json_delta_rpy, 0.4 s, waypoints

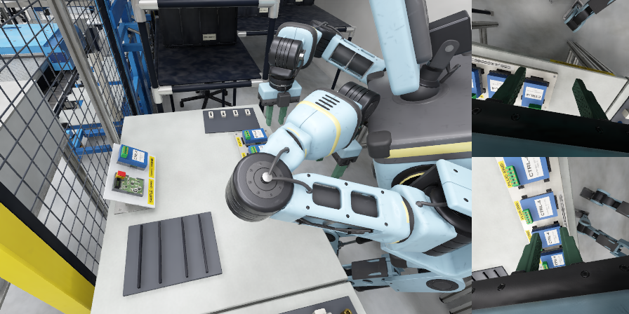R 432 -24 177, -1 -1 -100, -83 -56 2, 29. L 251 80 140, 1 0 -100, -56 83 0, 73. Base. Camera 334 603 624, 24 -67 -70, -93 -36 3

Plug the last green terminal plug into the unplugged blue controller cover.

{"right": {"position": {"x": 0.0, "y": -1.3, "z": -0.3}, "rotation": {"roll": -0.1, "pitch": 0.1, "yaw": 0.0}}, "left": {"position": {"x": 0.0, "y": 0.1, "z": -0.2}}, "base": {"forward": 0.1, "left": 0.0, "turn_left": 0.0}}
